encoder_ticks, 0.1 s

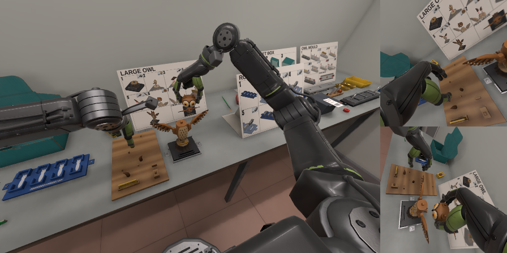R joints 80 44 -46 92 90 -91 -11, 514 -192 233, -1 0 -100, 56 83 -1, 47, tips 15 15 124, 24 76 126, 6 77 125, -10 42 56, -22 42 51. L joints 104 26 -94 113 65 -88 93, 472 41 153, 0 -1 -100, -100 -9 0, 41, tips 15 -19 124, 24 -75 125, 6 -75 125, -10 -40 66, -21 -39 60. Torso joints 329. Base. Camera 100 -32 504, 68 -27 -68, -37 -93 0
2956,2549,1522,3090,3076,1017,1924,47,15,15,124,24,76,126,6,77,125,-10,42,56,-22,42,51,3233,2343,980,3334,2791,1041,3110,41,15,-19,124,24,-75,125,6,-75,125,-10,-40,66,-21,-39,60,329,0,0,2048

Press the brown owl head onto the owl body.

2970,2526,1518,3090,3128,997,1868,32,17,35,121,23,65,123,6,68,123,-10,42,56,-21,41,52,3234,2343,981,3334,2792,1041,3109,42,15,-19,124,24,-74,125,6,-76,125,-10,-40,66,-22,-39,59,329,0,0,2048
